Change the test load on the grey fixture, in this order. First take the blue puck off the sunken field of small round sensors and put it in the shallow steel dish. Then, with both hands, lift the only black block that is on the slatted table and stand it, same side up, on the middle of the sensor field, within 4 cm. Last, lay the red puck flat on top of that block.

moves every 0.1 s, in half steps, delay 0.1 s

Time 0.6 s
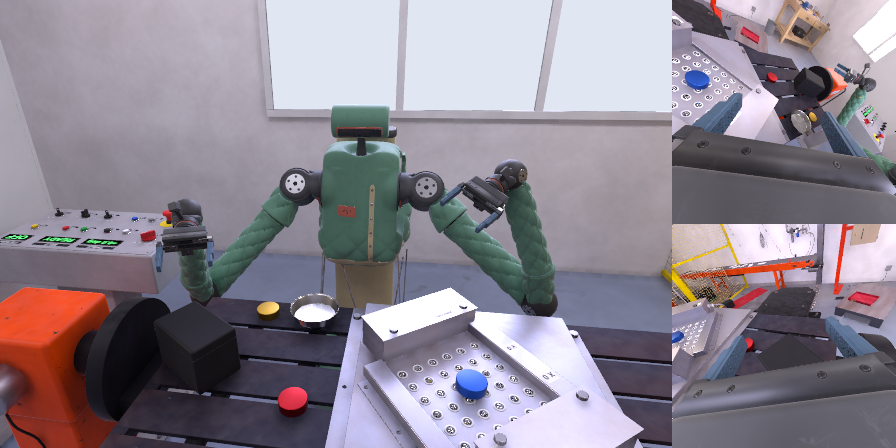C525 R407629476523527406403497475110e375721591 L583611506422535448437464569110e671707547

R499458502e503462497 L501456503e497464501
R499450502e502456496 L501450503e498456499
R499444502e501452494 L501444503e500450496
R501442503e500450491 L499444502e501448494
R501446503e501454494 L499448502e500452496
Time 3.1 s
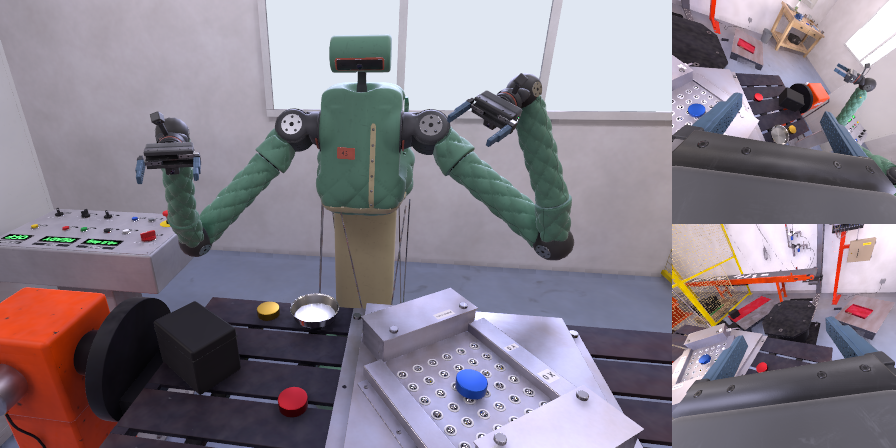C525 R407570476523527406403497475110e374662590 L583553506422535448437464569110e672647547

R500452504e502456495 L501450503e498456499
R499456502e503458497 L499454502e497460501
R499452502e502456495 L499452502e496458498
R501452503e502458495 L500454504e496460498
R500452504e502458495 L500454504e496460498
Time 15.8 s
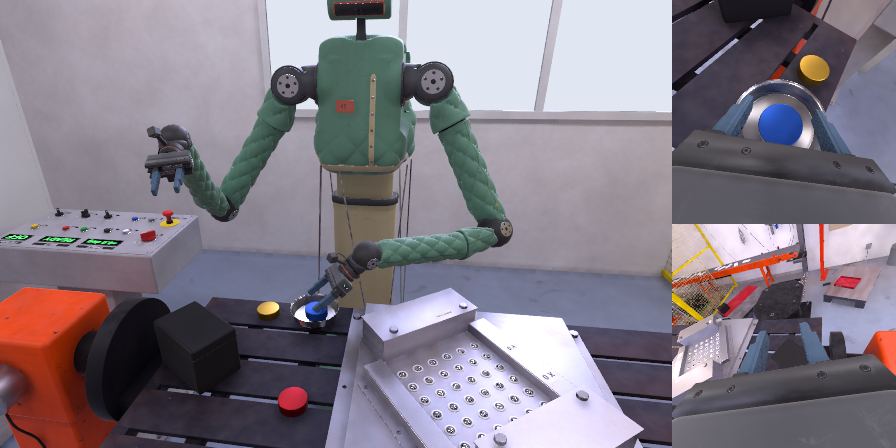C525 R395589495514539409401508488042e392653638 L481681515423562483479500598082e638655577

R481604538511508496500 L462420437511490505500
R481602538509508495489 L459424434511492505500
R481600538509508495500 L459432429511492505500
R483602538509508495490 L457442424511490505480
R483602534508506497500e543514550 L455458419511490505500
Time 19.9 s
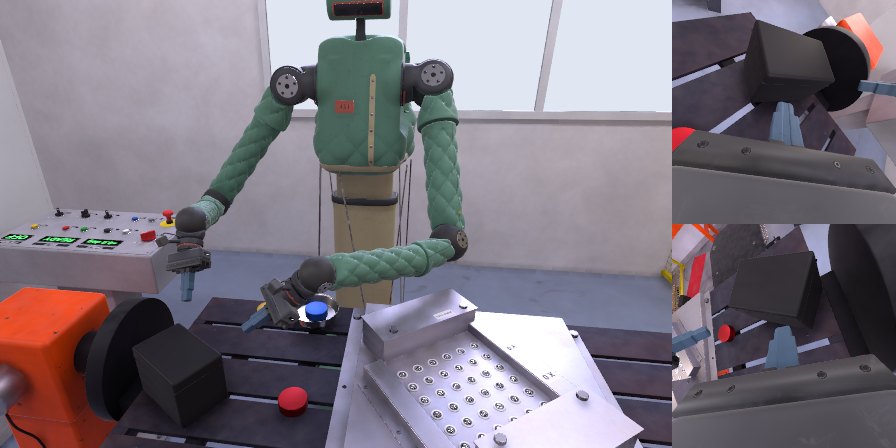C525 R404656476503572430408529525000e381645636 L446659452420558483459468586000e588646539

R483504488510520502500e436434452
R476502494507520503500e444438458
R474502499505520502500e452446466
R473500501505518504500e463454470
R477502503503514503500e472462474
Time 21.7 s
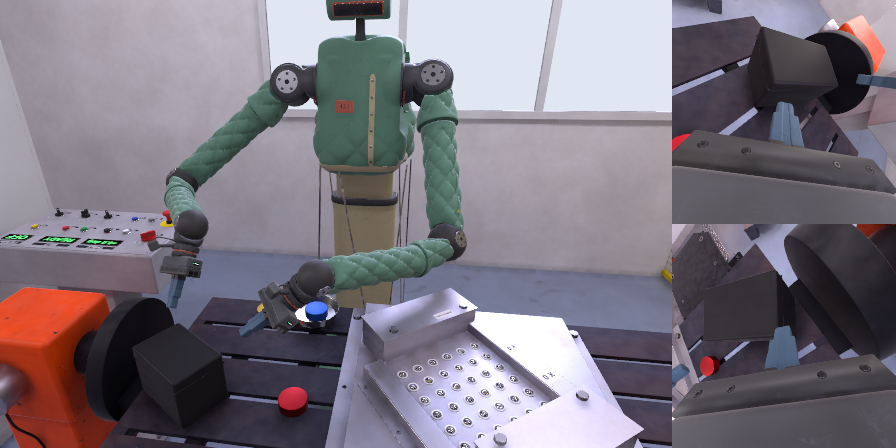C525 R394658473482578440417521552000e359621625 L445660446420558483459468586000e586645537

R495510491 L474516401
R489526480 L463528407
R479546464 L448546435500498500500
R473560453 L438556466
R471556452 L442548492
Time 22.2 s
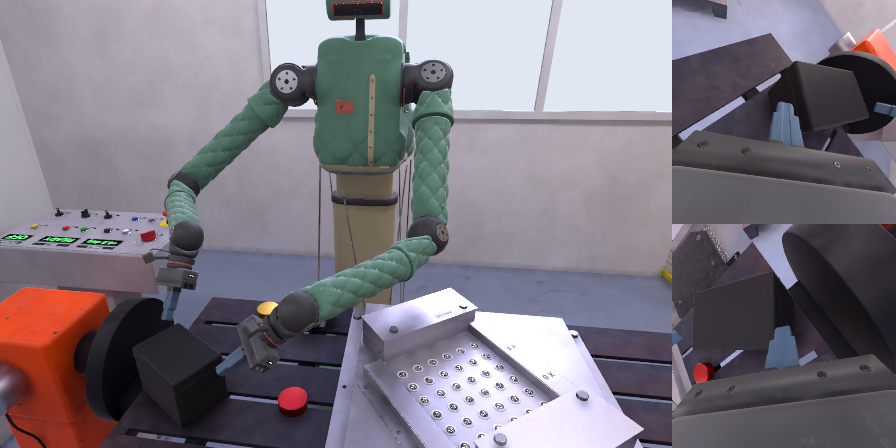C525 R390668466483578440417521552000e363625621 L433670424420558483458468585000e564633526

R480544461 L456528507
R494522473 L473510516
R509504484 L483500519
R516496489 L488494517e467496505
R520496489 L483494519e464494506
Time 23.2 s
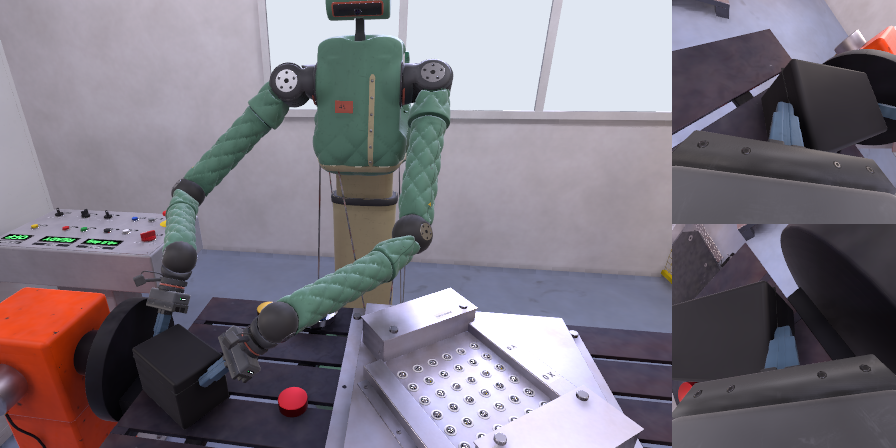C525 R388674459480578441417519553000e367628614 L426675426421558480456470584000e558633528

R523456488497492497500 L493454521501498503500
R531424483497486497500 L507424523502494505500
R544408480497482497500e487472466 L523408523502490505500
R567406477495480496500 L549406524502488505500
R588418475495478496500 L568418524500488504500e552518510
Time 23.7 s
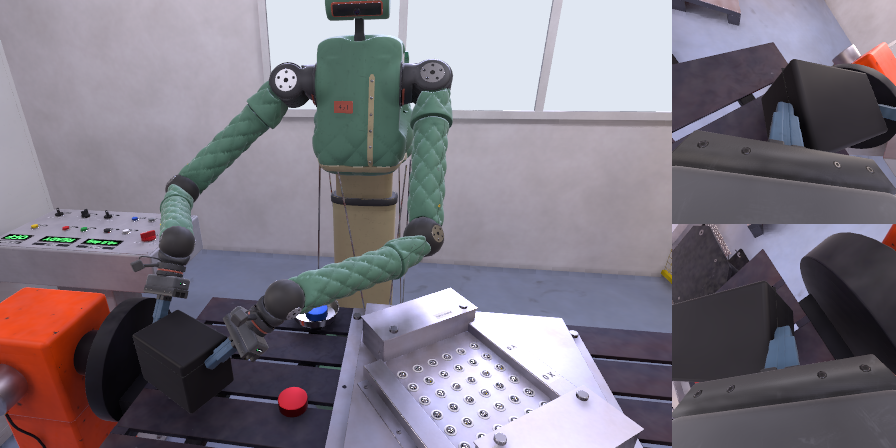C525 R393658456486578439413519545000e363622611 L434658427424558472447470579000e570635528

R607438475497478497500 L585438520503488503500
R614452474497480497500 L590452518502488505500
R621460475498480495500 L595462518502488505500
R622462477498480495500 L595464518500490504500
R624464476498480495500 L595462518500490504500
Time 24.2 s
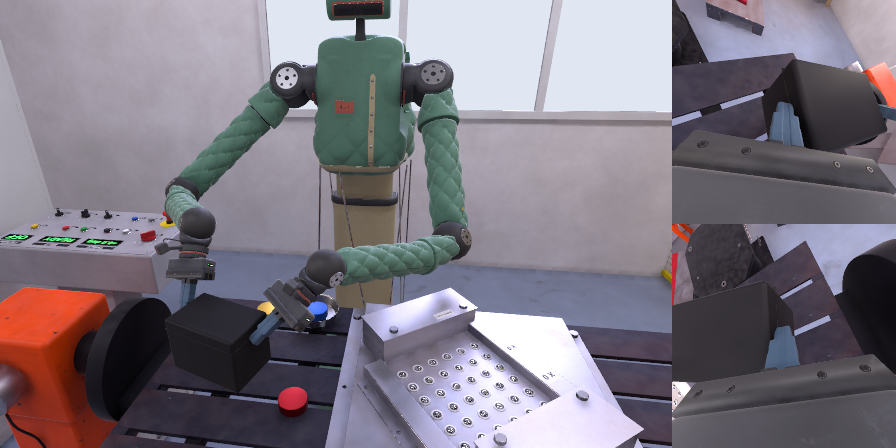C525 R417647452495578438407519532000e369624600 L462647428429559460436470571000e593642534

R623466478498480495500 L595464518500490504500
R626468477498478495500 L595470518502488505500
R628470478498478495500 L595472518502488505500e557512530
R626474477498480495500 L596476516500488504500e554512531
R630476479498480495500 L596476516500490504500
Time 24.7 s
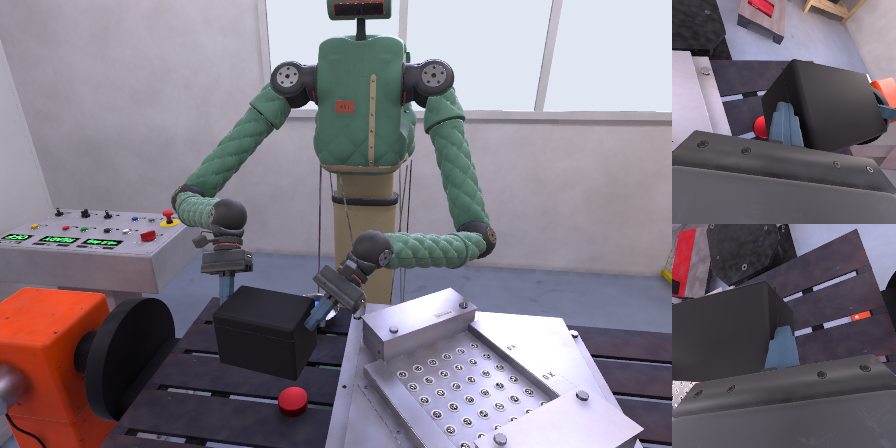C525 R441641447503578438404519519000e376626589 L488641430435559452427470562000e609644540

R632478480498480495500 L596478514500490504500
R630480479498480495500 L594482515500490504500
R634484479498478495500 L598486515500488504500
R633486480500480496500 L596488514500488504500
R633488482500480496500 L595490514500490504500
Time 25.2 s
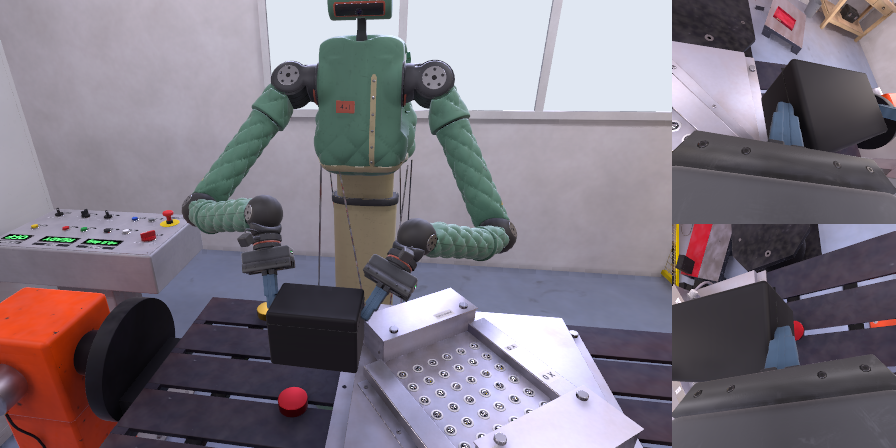C525 R469637441512578439402519505000e389629575 L518637431443559443419470551000e629646550

R633492482498480495500 L594492511500490504500
R634494483498480495500 L595494512500490504500
R634494483500480496500 L593496513500488504500
R634494483500480496500 L594496511500488504500
R632494484499480493500 L589496511500490504500
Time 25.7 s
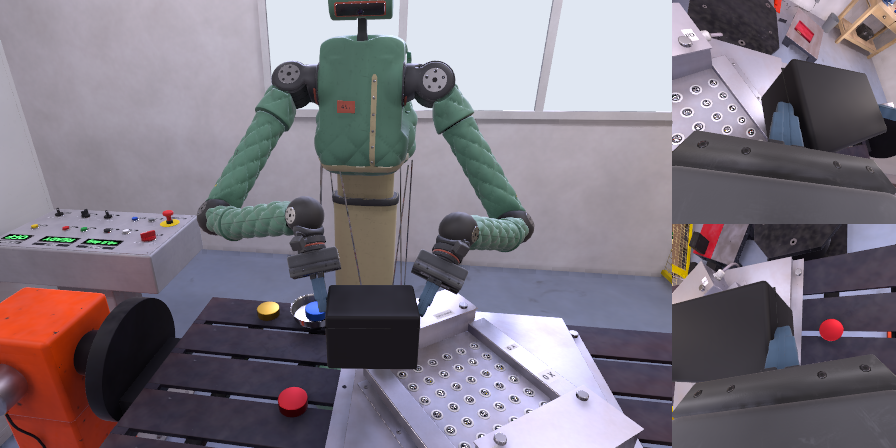C525 R500636435520579442402518490000e409630558 L550637433452559435412470538000e650643565

R633496487499480493500 L589496511498490504500
R631494486498478495500 L589496511498488504500
R637494486500478496500 L592496510498488504500
R635494488501480494500 L590496509499488506500
R634498489501480494500 L588500508499488506500
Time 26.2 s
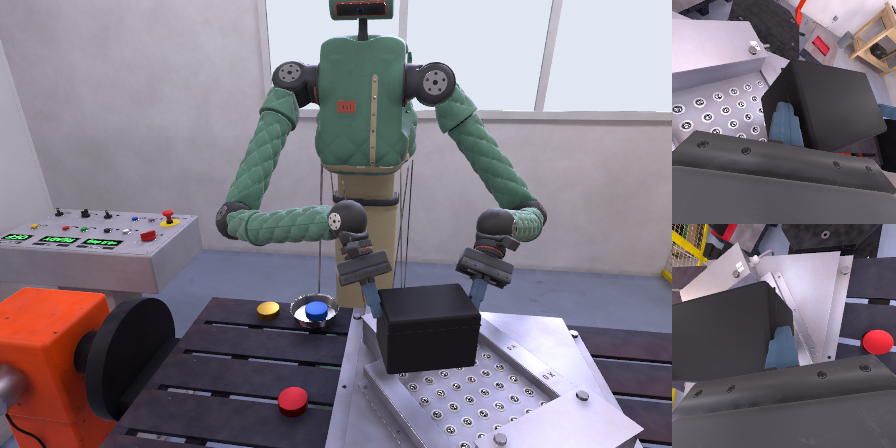C525 R526636430528579445404519477000e423628549 L576637435461559429408470526000e662640575

R632504489500480496500 L586506508498488504500
R625524490500480496500 L577528508498490504500
R607552495501482494500 L561554505498492504500
R575578503501488494500 L531580503498496504500e497512527
R548586506 L506588501
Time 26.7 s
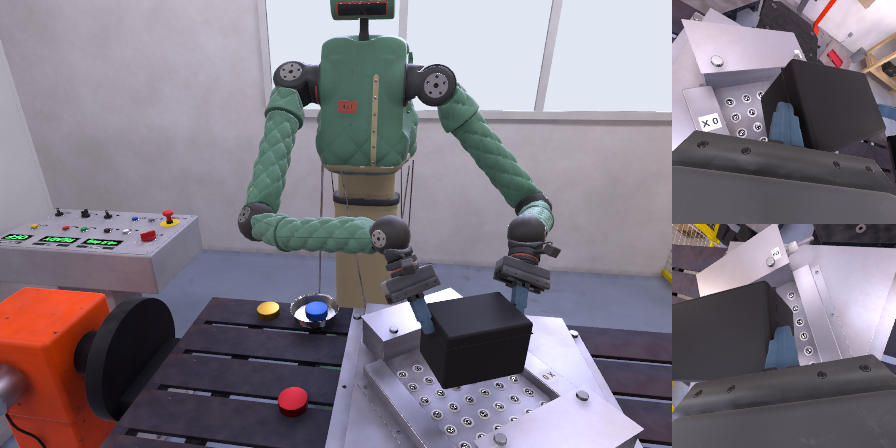C525 R551645426535579449408519465000e441626541 L600645436469558425406470515000e671638588

R531578509 L488578501
R524556511 L482556501
R521532512 L479534502
R521520512 L479524502
R523508512 L480510500
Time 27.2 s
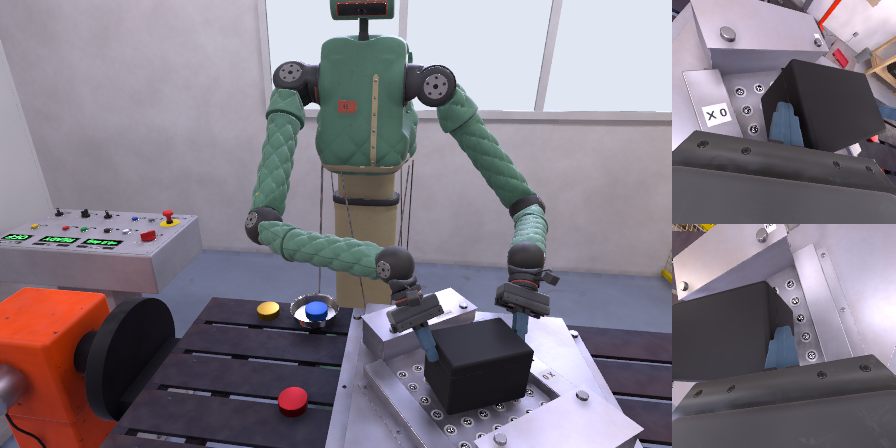C525 R553662425536579449408519465000e446631544 L602662436470558424406470514000e669641594

R522500510
hold
hold
R507498505 L494496504
R490496502 L509496509
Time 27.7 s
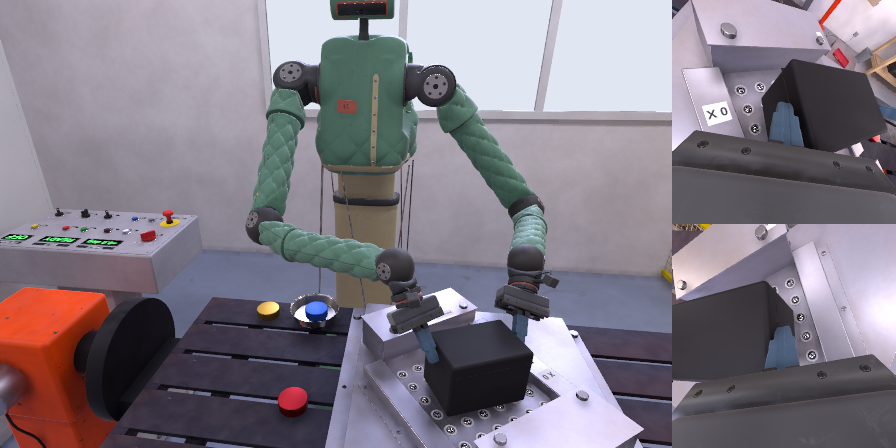C525 R553662426536578449408519465000e446632545 L603663437470558424406470514000e669642594

R470486504 L526488516
R453472508 L541476527
R440448517 L550456544e558454528
R433436527498498499526 L552442560500500500527
R416446531496498500500 L558436567
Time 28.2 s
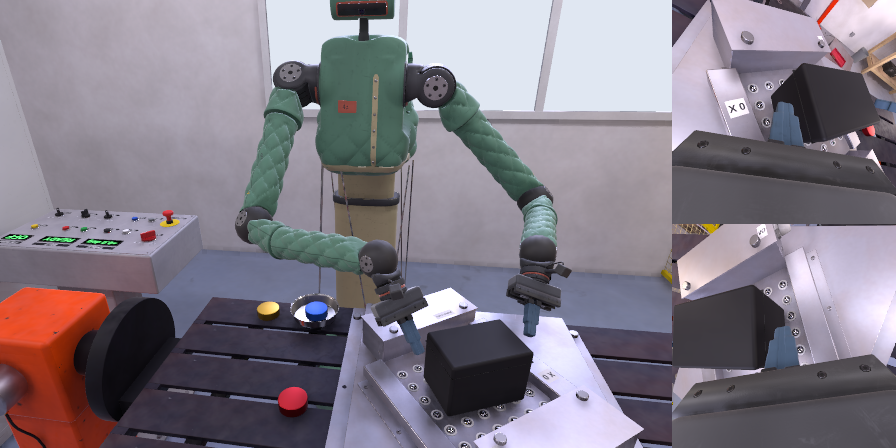C525 R544656428538578450409521463000e438631546 L612657443468557425406468516000e677636600

R401466531493496501540 L561438571500500500540
R394488527491494500540 L562442571500502500540
R391500524488494501540 L564444572500502500540e564424559
R393510525488494501533 L561450569500500500540e555426557
R395512524488494501540 L556454562500500500540
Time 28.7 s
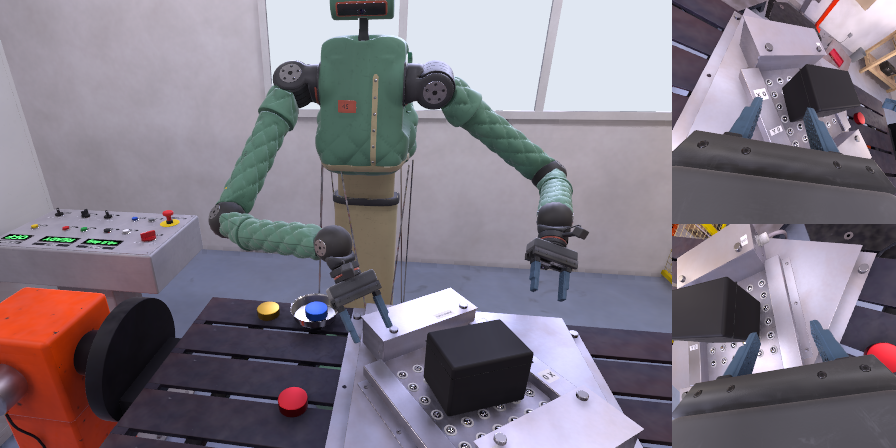C525 R516651435539574445411516458083e410631559 L630641463468557425406468516079e697615620

R394518523487494501500 L542464547500500500531
R394524523487492501500 L529474533
R396534522488492501500 L514488517
R402538520488494501500
R406546520487494499500 L499498502
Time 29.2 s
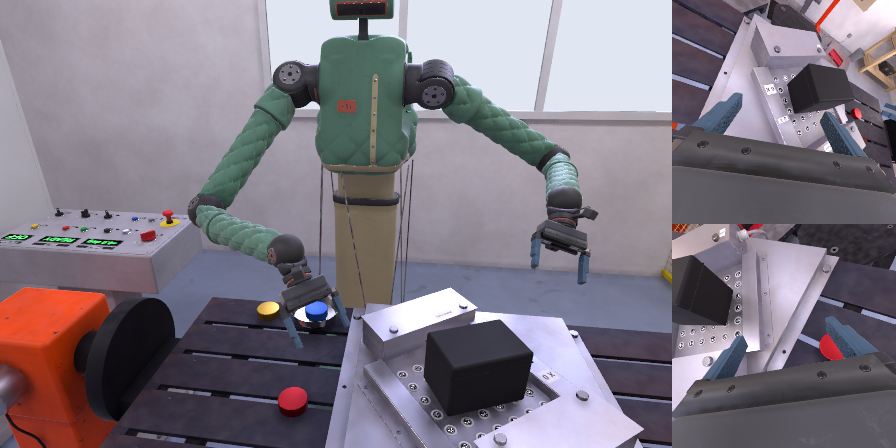C525 R492657440542568440413511451110e393630572 L636636470468557425407468516110e701608628

R407554518487494501500
R416560513487494501500 L498496504
R425568506487494501500
R449576493487494501500e491498509
R475578482487494501500
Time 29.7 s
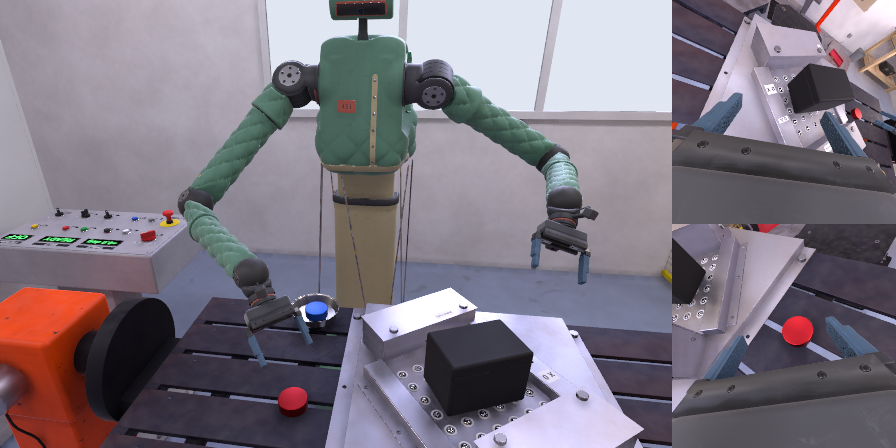C525 R470676442545561435416503445110e381629586 L636636470468557425406468516110e701608629

R496558479490494502500
R505540483495496502500
R507516490 L500496504
R502504501498500499500
L498494505
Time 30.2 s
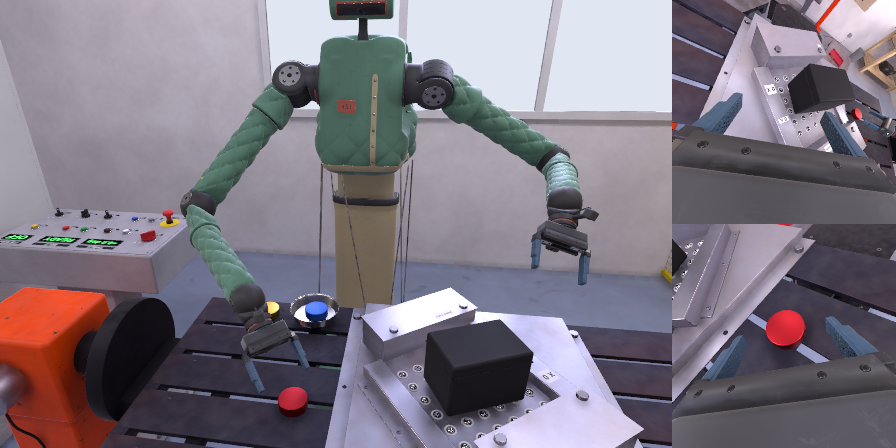C525 R470686438547558433418500443110e384630584 L637636470468558425407468516110e701608629

hold
hold
hold
R497498501 L497498501
L497498503
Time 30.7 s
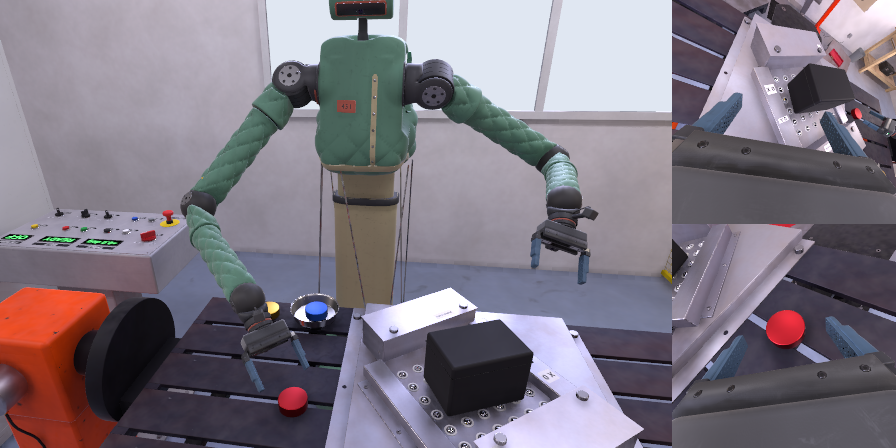C525 R470685438547557433418500443110e384630584 L636636470468557425406468516110e701608629

hold
hold
hold
R506512492
R515526480500500500482
R526538470
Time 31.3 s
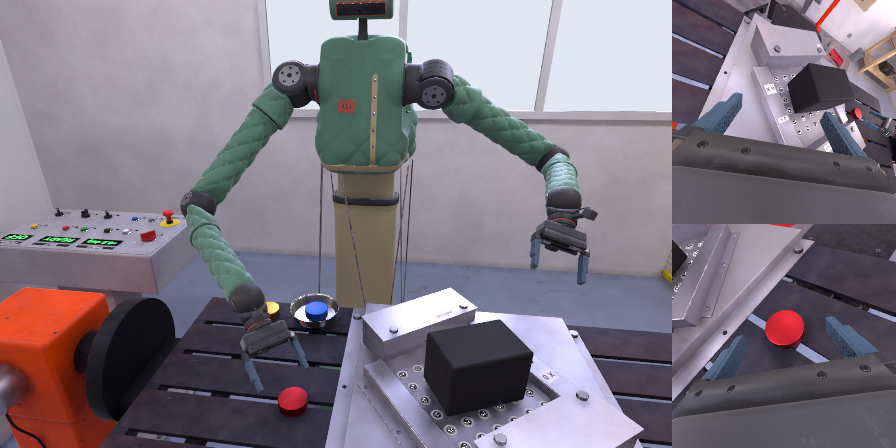C525 R471687437547557433418500443110e386631582 L636636470468557425406468516110e701608629

R529542465500500500476
R525534469
R515520480
R508508492
hold
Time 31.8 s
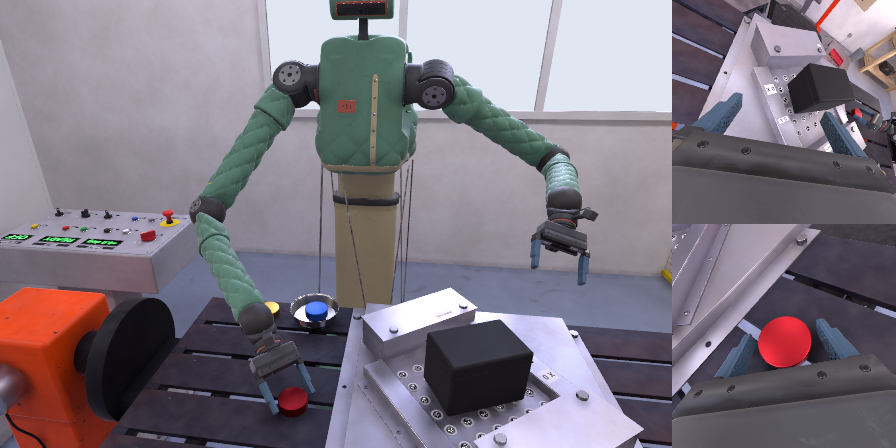C525 R476696429547557433418500442086e394633576 L636637470468557425407468516110e701608629

hold
R499496502500502500460
R500498500500500500460
R499498502500500500460
hold
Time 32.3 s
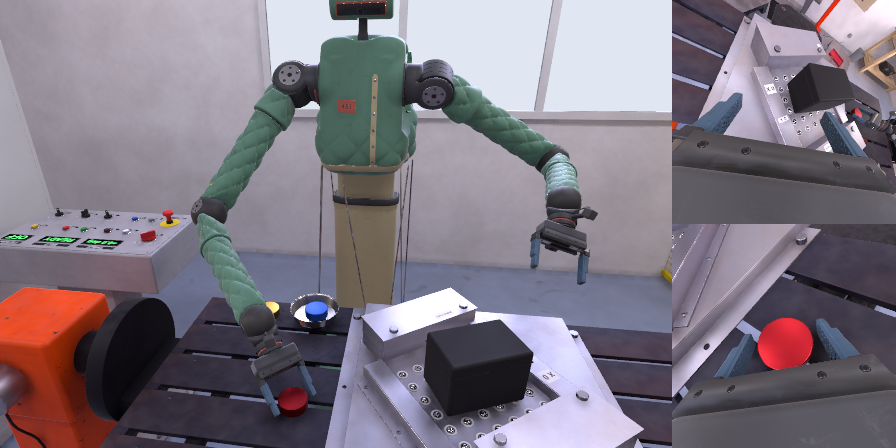C525 R477696429547558433418500443086e395633575 L636636470468557425406468516110e701608629

R498496504
hold
R499496502500500500460
R499496502500500500490
R499496502500500500490
R499496502500500500490
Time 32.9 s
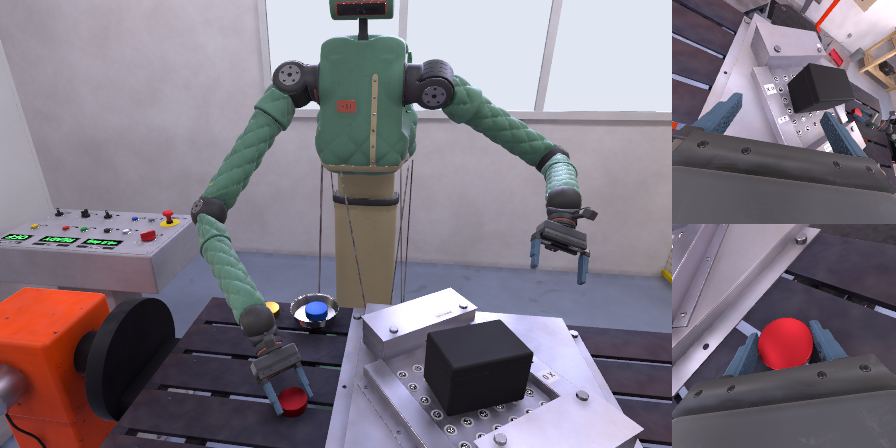C525 R476696429547558433418500443069e395633575 L636636470468557425407468516110e701608629

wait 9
R498496504
hold
hold
R503476503
R509454504500498500500
R523428503498496499500e492482483
R536410503498496499500
R554402502500496500500
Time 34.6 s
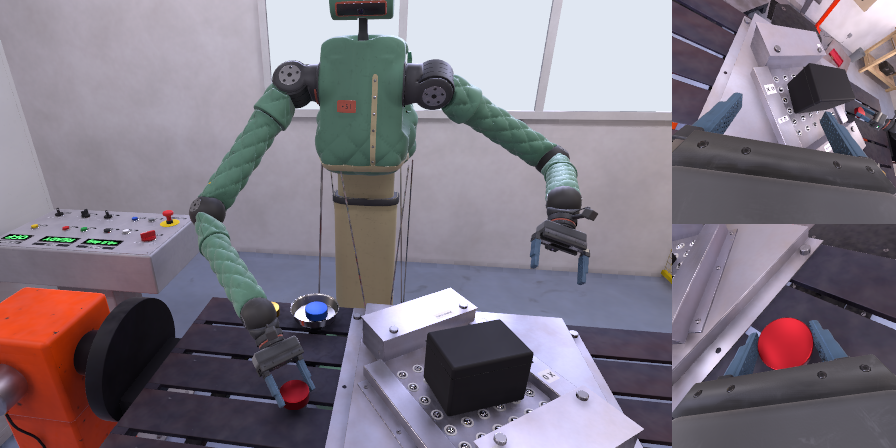C525 R479689429548557433419500442069e393632575 L636636470468557425406468516110e701608629

R571404503500494500500
R584416502500494500500
R593422502500494500500
R595426503501494498500e547496453
R595426503499494497500e548494451
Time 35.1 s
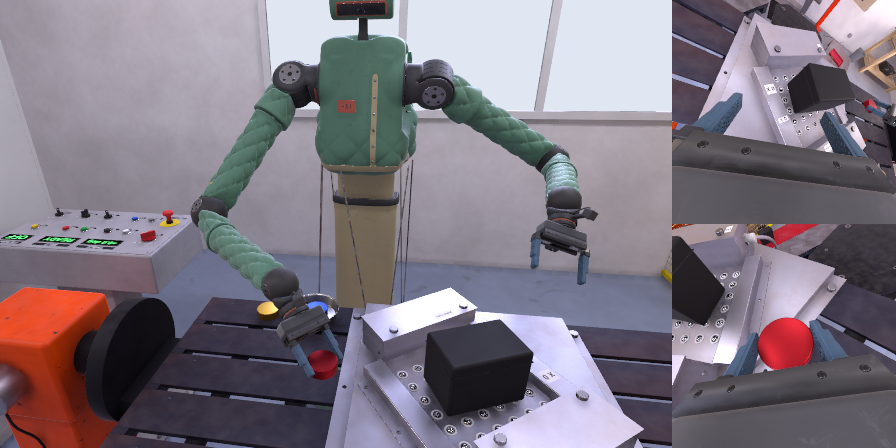C525 R500665429551558436422500438069e400631566 L636636470468557425407468516110e701608629

R593432502498496499500e552496451
R600430503498496499500
R600434503500496500500
R601440503500494500500
R603448504500494500500
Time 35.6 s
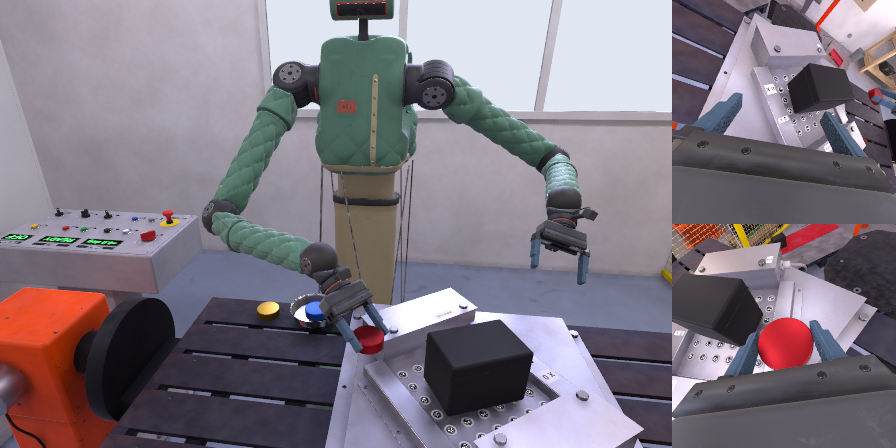C525 R523650429553557438424500435069e410630558 L636636470468557425406468516110e701608629

R608454504500494500500
R610466503500494500500
R613474502498494499500
R617486504498494499500e594492461
R612498504500496500500e594492465
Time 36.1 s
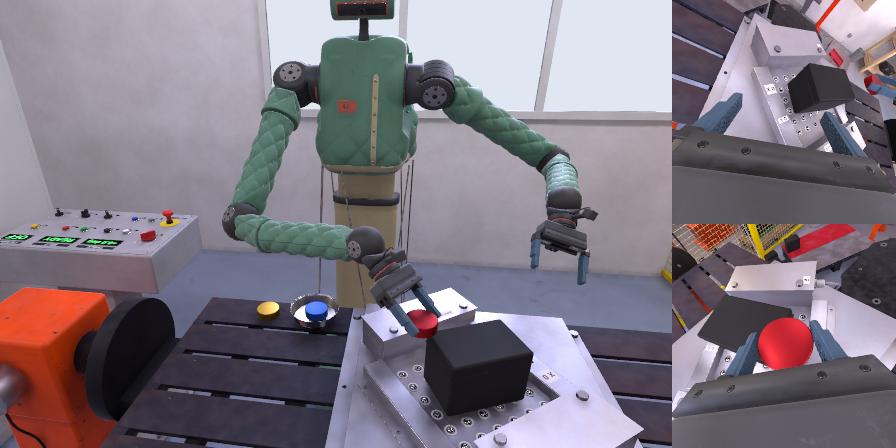C525 R552640429557558441428500431069e430630547 L636636470468557425406468516110e701608629

R609506505500496500500e597494469
R599512504500496500500e589496476
R573514504498496499500
R547514503
R518508504
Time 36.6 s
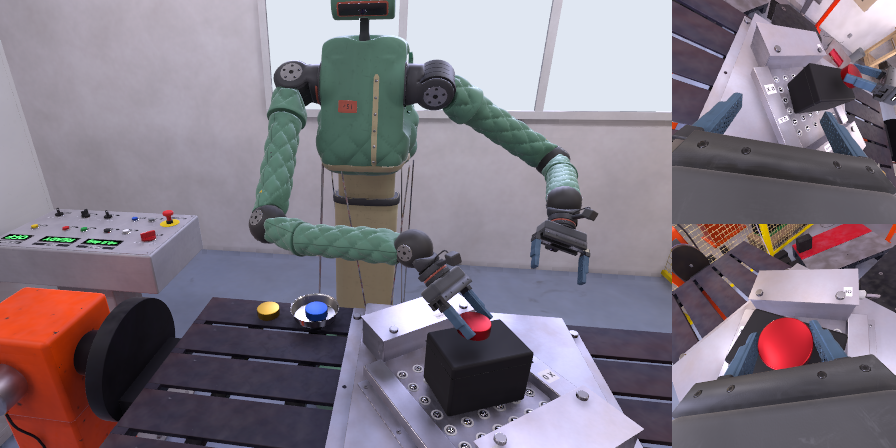C525 R579644428559558443431500428069e451629541 L636636470468557425407468516110e701608629

hold
L497496503
hold
R498498504
R498508504
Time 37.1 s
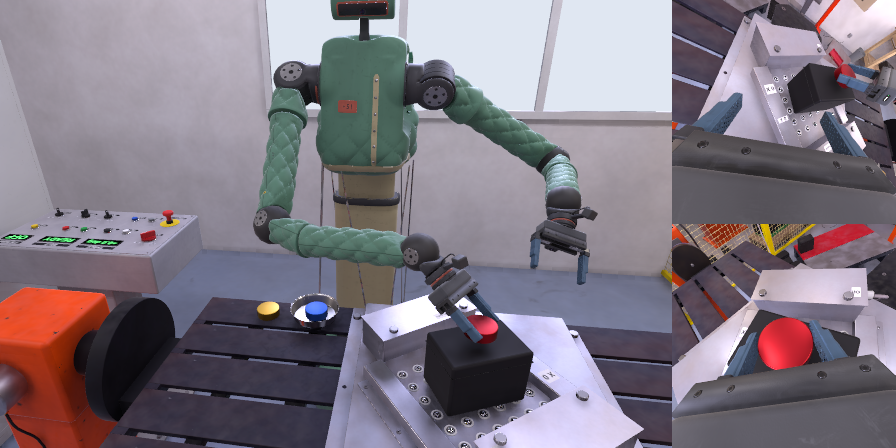C525 R581645429559557443431500428069e452629541 L636636470468557425406468516110e701609629

R497518503
R497520503
R497518503500500500526
hold
hold
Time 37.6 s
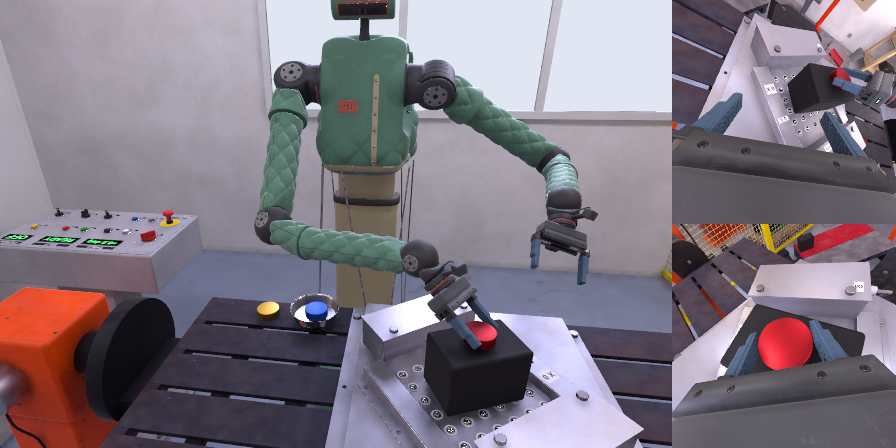C525 R581650429559557443431500428076e453631543 L636636470468557425406468516110e701609629

hold
R498496505
R491486511
R481472518
R467454529
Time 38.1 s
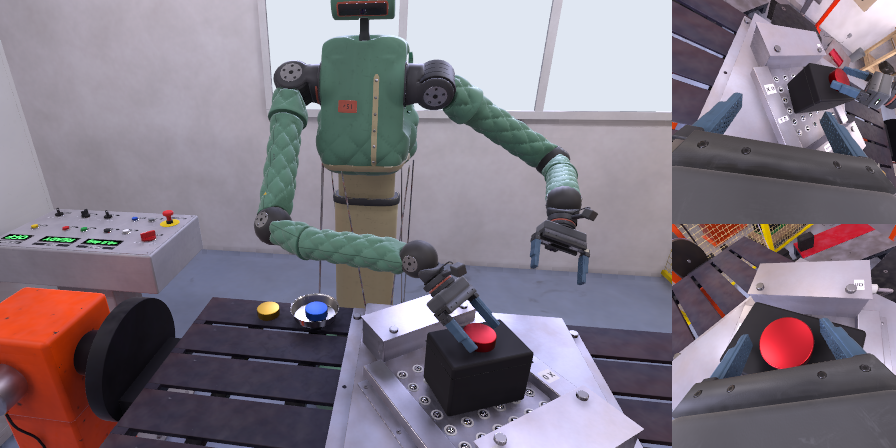C525 R580649430559557443431500428095e450631543 L636636470468557425407468516110e701609629

R455440541501500498505
R446434553
R442434557500498500505
R441434559
R442432557500500500504
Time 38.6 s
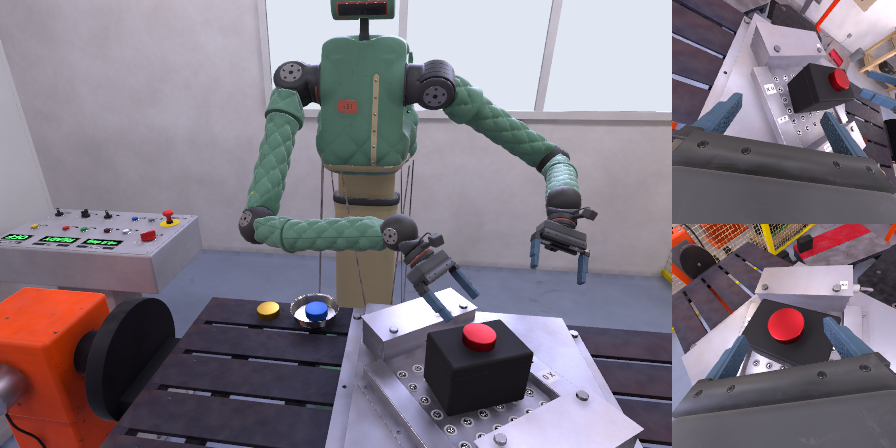C525 R567634441559557443431500428105e435632547 L636636470468557425406468516110e701609629

R443436555
R449444550
R461456539
R473470525e477486497
R487482514
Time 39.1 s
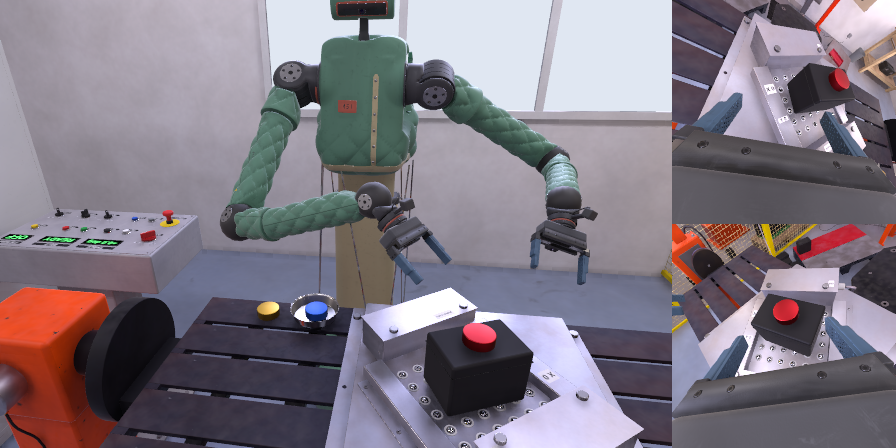C525 R555620454559557443431500428109e423630551 L636636470468557425407468516110e701608629

L499496502
hold
hold
hold
R497496503
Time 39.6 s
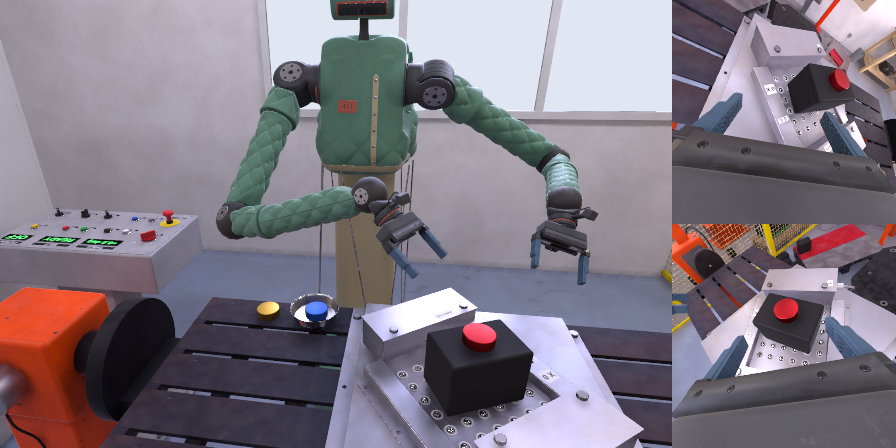C525 R554619454559557443431500428109e422630551 L636636470468557425407468516110e701608629

hold
hold
hold
hold
hold
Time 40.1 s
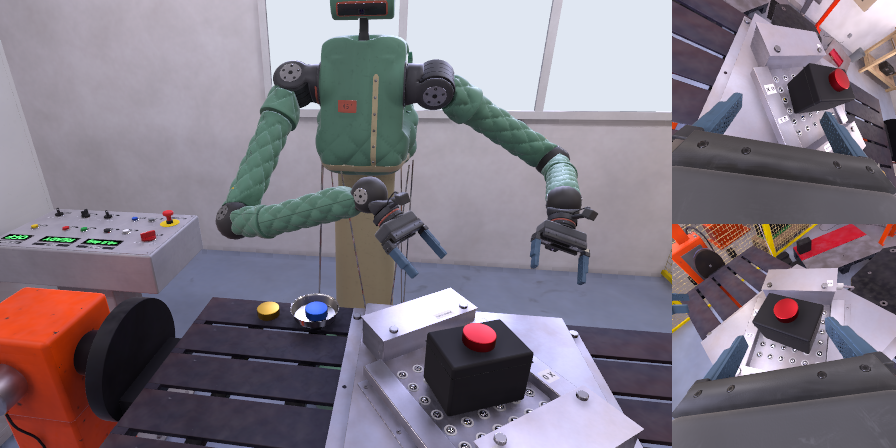C525 R554619454559557443431500428109e422630551 L636636470468557425407468516110e701608629

hold
hold
hold
hold
hold
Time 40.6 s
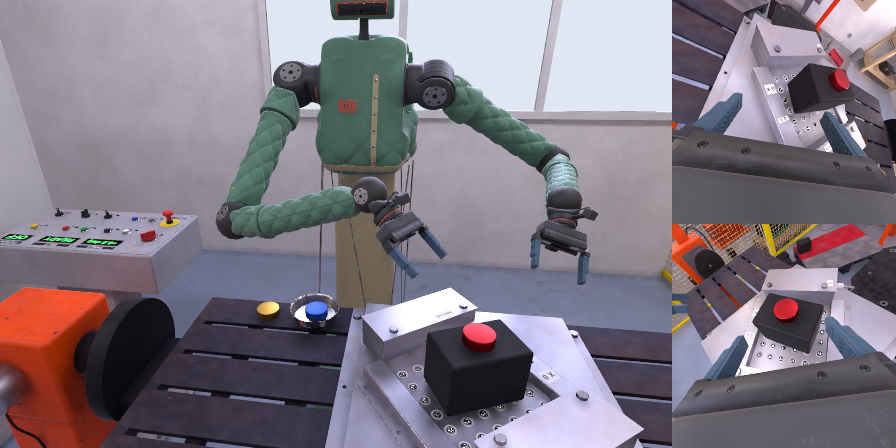C525 R554619454559557443431500428109e422630551 L636636470468557425407468516110e701608629

done
